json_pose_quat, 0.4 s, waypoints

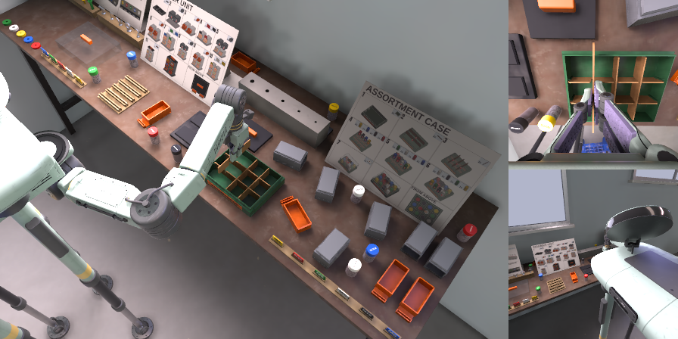R 654 -251 91, 0 0 -100, 1 -100 0, 2. Base. Camera 127 -807 1143, 41 37 -83, 67 -74 0
{"arm": {"position": [0.654, -0.251, 0.091], "rotation": [0.001, -1.000, -0.004, -0.001], "gripper": 0.002}, "base": [0.000, 0.000, 0.000]}

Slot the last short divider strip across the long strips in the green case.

{"arm": {"position": [0.637, -0.248, 0.079], "gripper": 0.000}}
